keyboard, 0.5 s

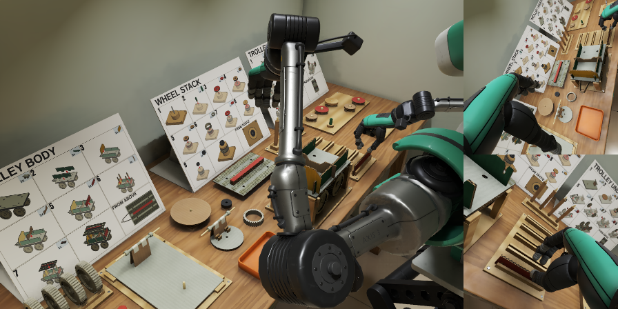R 424 735 1156, -11 99 8, -79 -14 60, 15, tips 16 32 125, 24 61 125, 6 62 125, -10 40 66, -21 39 60. L 91 398 732, 0 100 0, 13 0 -99, 96, tips 15 12 123, 21 -106 124, 4 -106 125, -13 -107 122, -28 -104 102. Base. Camera 812, 0 55 83, 100 -1 0

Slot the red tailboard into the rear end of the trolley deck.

R> f11 w1 x1
